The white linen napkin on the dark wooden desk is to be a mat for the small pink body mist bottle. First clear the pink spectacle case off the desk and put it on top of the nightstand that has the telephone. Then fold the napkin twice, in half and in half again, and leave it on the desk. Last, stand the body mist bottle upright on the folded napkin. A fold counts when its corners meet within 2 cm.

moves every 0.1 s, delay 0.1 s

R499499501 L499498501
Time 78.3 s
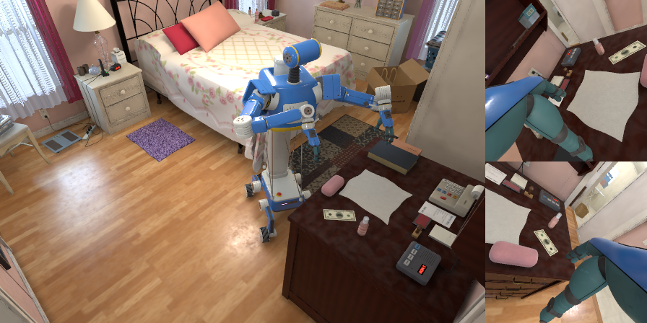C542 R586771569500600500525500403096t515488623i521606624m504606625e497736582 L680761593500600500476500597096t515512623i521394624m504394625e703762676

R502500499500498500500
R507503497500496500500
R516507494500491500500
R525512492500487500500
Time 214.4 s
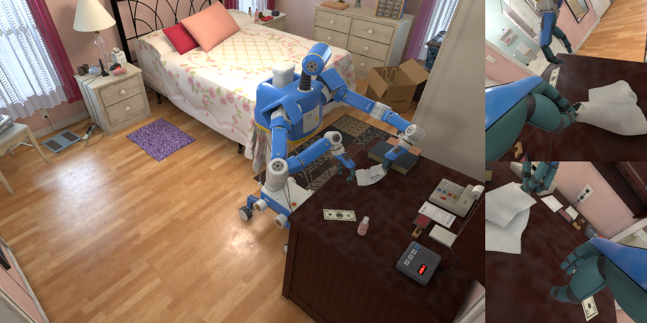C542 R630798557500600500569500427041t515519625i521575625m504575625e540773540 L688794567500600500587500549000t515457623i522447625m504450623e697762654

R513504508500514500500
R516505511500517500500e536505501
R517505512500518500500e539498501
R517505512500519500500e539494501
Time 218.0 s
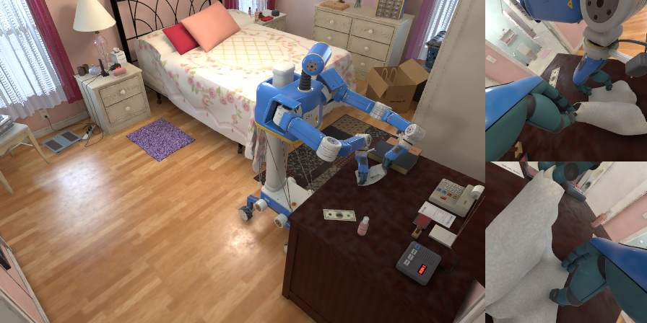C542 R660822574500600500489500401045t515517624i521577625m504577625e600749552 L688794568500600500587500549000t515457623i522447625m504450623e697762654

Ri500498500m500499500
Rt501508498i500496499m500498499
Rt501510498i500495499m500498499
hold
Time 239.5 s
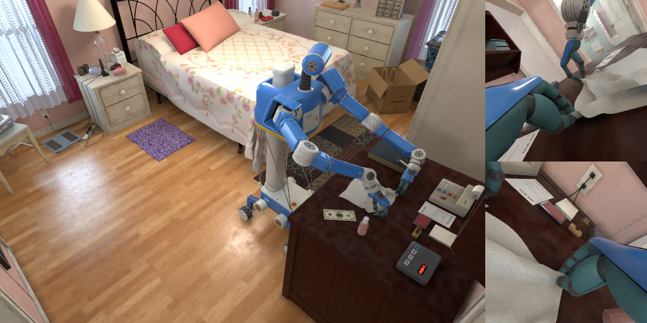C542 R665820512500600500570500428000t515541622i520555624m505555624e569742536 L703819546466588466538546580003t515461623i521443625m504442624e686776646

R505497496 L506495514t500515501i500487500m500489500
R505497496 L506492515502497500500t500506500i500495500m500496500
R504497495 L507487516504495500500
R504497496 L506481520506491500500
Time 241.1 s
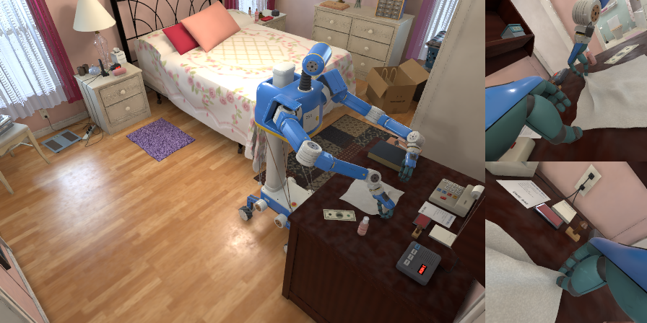C542 R670818508500600500570500428001t515541622i520556624m505557624e573743537 L708806561474593474518531593045t515483624i521423625m504423625e698779671

R500494500t499476502i501521501m500519501 L493484508508485499500
R500495499 L492484508508484499500
R500495499t500493500i500505500 L491485509509484498500
R500494500 L490486509509484498500
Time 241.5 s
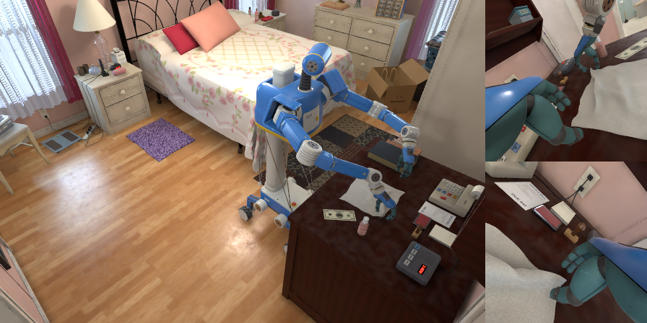C542 R670817507500600500570500428045t515517624i521578625m504578625e573743538 L706801564481596480498520598048t515485624i521422625m504422625e702774677

R499487500 L489488509508483498500
R498480500 L487490509507483498500
R496475502 L486490510506483498500
R492475507 L484492510505483498500
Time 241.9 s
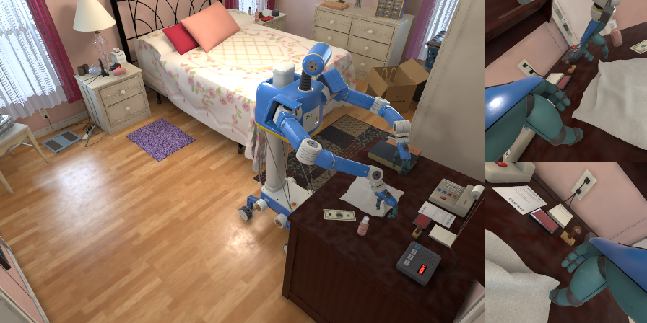C542 R670812507500600500570500428048t515516624i521578625m504579625e572741537 L702797568489599487475510596048t515485624i521422625m504422625e704768680

R485476515e483484497 L484494511505482498500
R477479523e477480497 L483495511505482497500
R469479530 L482496510505483497500
R464479535 L482496510505483497500e499494487
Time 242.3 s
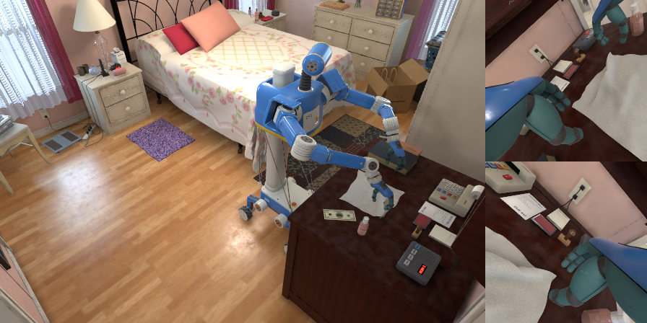C542 R663803514501600500570499428048t515516624i521578625m504579625e565734536 L696795573495600492452504588048t515485624i521422625m504422625e705766679

R464480536 L484496510505483498500
R467482534 L485495509505484498500
R475487526 L489497507504488498500
R484490517 L493498505502493499500
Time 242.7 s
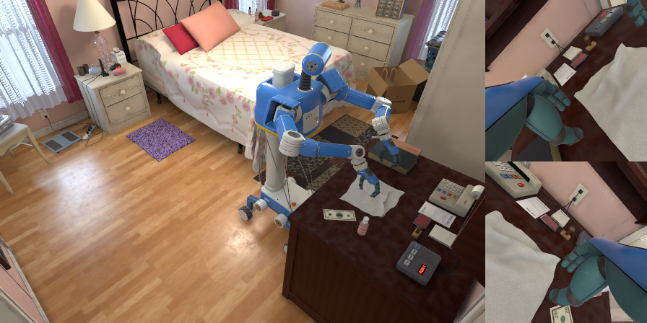C542 R649795528501600499570499428048t515516624i521578625m504579625e551727536 L689794577499600498433501574048t515485624i521422625m504422625e704764673

R492495509 L497499503501497500500
L499499502501499500500
hold
hold
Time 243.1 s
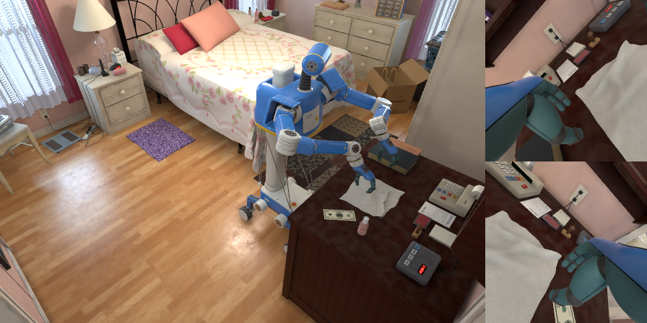C542 R646794531500600500570499428048t515516624i521578625m504579625e547726536 L688794577500600500430500571048t515485624i521422625m504422625e703764671

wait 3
L500499500
hold
hold
L499499501
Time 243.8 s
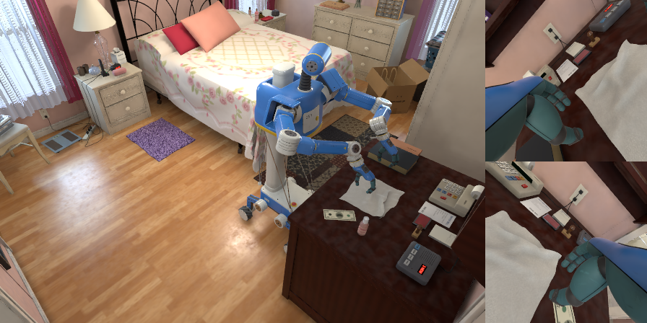C542 R646794531500600500570500428048t515516624i521578625m504579625e547726536 L689794577500600500430500571048t515485624i521422625m504422625e703764671

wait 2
R503506498 L498507498
R506516495 L496516493
R511530491 L492529487
R514539488e520521497 L490538483
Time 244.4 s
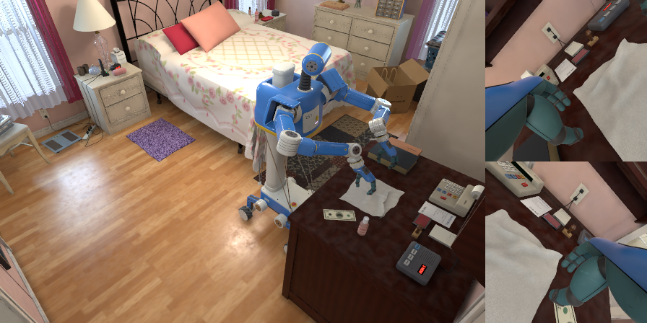C542 R647797530500600500570500428048t515516624i521578625m504579625e549727536 L688797576500600500430500572048t515485624i521422625m504422625e702766670

R515541488e522521498 L490542483
R512536490 L492538486
R508529495 L494530492
R504523498 L495523496
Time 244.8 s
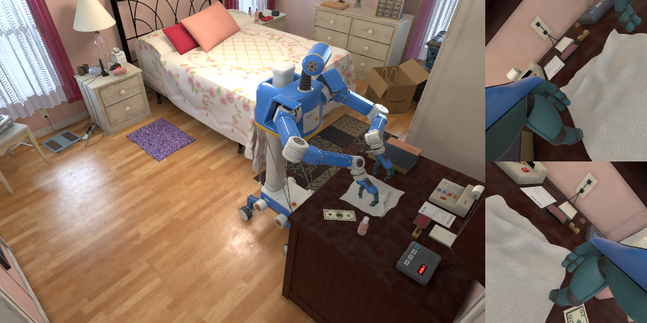C542 R653813524500600500570500428048t515516624i521578625m504579625e557736535 L684813569500600500430500571048t515485624i521421625m504422625e698773665

R501518500 L498517500
R500515500 L499515501
R500508501500500500500 L500508501
L500502501
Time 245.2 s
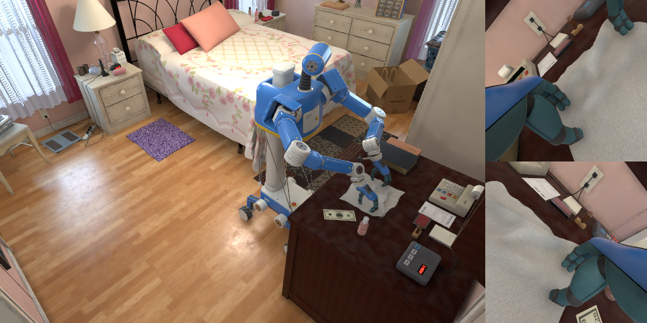C542 R654822524500600500570500428048t515516624i521578625m504579625e559741535 L683822568500600500430500571048t515485624i521421625m504422625e696778664

hold
hold
Rt500505500i500495500m500495500 Lt500495500i500505500m500504500
hold
Lt500495500m500504500
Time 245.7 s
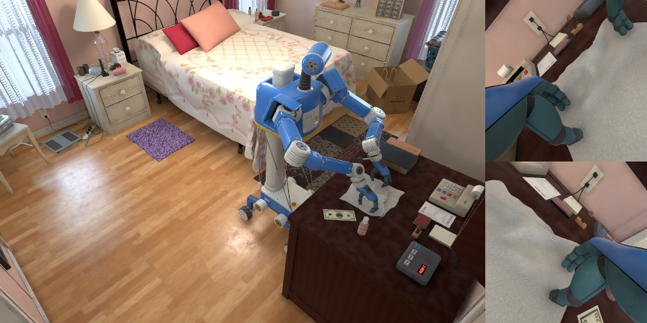C542 R654822524500600500570500428047t515516624i521577625m504578625e559742535 L683822567500600500430500571047t515485624i521422625m504423625e695778664

Rm499500500 Li500501500m500500501
Rt501508499i500497500m500499500 Lt501493499i500503500m500501500
Rt501509499i500496500 Lt501491499i500504500m500502500
Ri500496499m500498500 Li500504500
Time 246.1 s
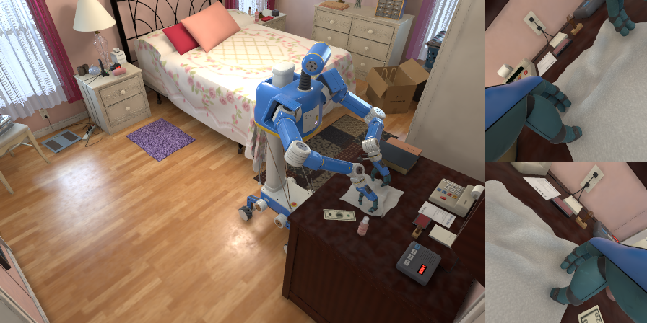C542 R654822524500600500570500428040t515519624i521573625m504574625e559742535 L683822568500600500430500571040t515481624i521426625m504426625e695778664

Rt500505499i500496499m500497500 Lt500494500i500504500m500503500
Rt500502500 Lt500497500
Rt500500501i500500501 Lt500499500m500502500
Rt500499501 Li500502500m500502500
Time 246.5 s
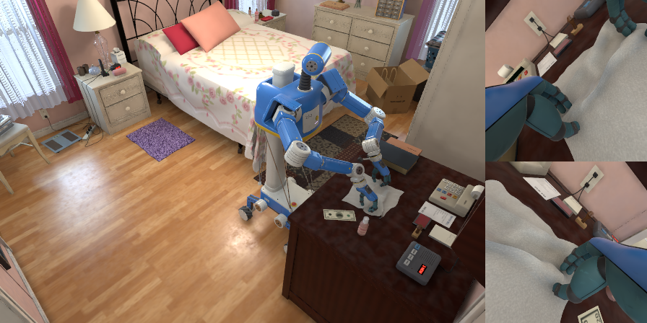C542 R655822524500600500570500428027t515527623i521568624m504572625e559742535 L683822567500600499430501571028t516472624i521430625m504429625e695778664

Rt500500501i500499500m500498500 Li500502500
Rt500504499i500496499m500496500 Lt500496499i500504499m500503500
Rt500505499i500495499 Li500504499
Rm500497500
Rt500504499i500497500 Lt500497500i500503500m500501500
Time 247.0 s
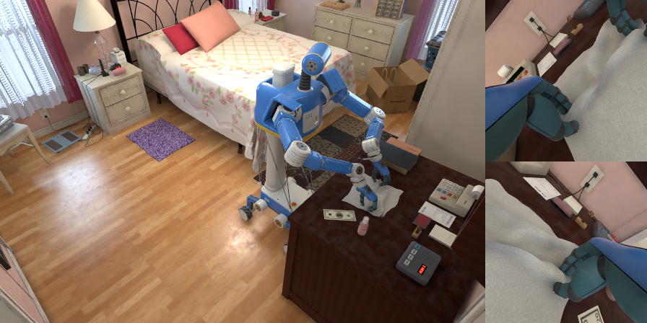C542 R654822524500600500570500428022t515530623i521565624m504568625e559742535 L683822567500600499430501571022t516470623i521434624m504433625e695778664

Rm500498500 Lm500501500
Rt500502500i500498500m500498500 Lt500498500
Rt500502500 Lt500498500i500502500m500502500
Ri500498500m500498500 Lt500497500i500502500
Rt500502500 Li500502500
Rt500502500i500498500m500498500 Li500503499m500502500
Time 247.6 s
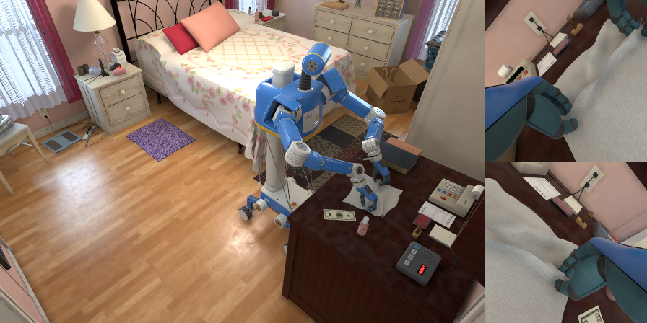C542 R655822524500600500570500428014t516534623i521561624m504565624e559742535 L683822567500600499430501571015t516466623i521437624m504436624e695778664

Rt500503500m500498500 Lt500498499
Ri500498500 Li500502500
Rm500498500 Lm500501500
Rt500502499i500498499m500498500 Lt500499500
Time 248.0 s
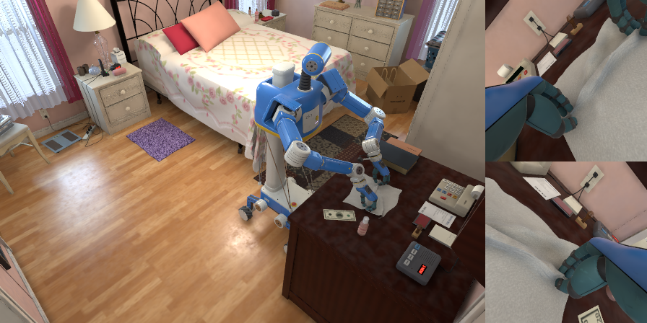C542 R654822524500600500570500428010t516536623i521560624m504563624e559742535 L683822567500600500430500571010t516464622i521439624m504438624e695778664

Rt500502499i500498499m500498500 Li500501500
Lt500499500
Li500501500m500501500
Rt500501500 Lt500499500
Li500501500
Lt500499500
Li500501500
Lt500499500m500501500
Li500501500
hold
Lt500499500i500502500
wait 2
Lt500498500m500501501
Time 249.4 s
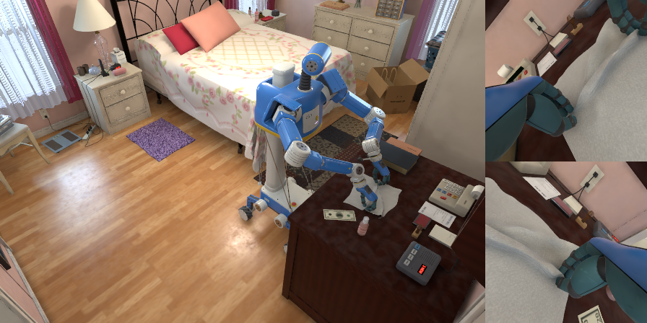C542 R654822524500600500570500428005t516539622i521558624m504561624e559742535 L683822567500600499430501571006t516462622i521442624m504440624e695778664

hold
Li500502500m500501500
Lt500498500m500501500
Lm500501500
Lt500497499i500503499m500502500
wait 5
Rt500505499i499496500m500498500 Lt500494498i499505498m500502499
Rt500508497i499494498m500497499 Lt500490497i499507498m500503499
